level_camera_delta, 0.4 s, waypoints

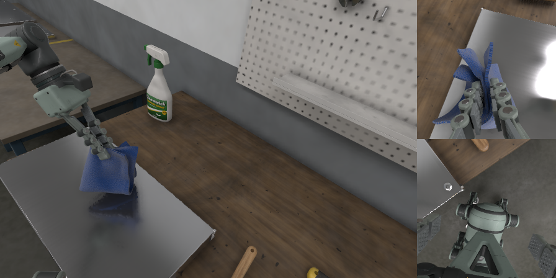R -116 334 14, 0 100 0, 4 0 -100, 116. L -190 393 399, 51 84 -20, -22 -10 -97, 11. Camera 577, 7 64 76, 99 -11 0

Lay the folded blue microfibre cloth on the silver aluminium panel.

R500500500500500500500 L430517443499546502498
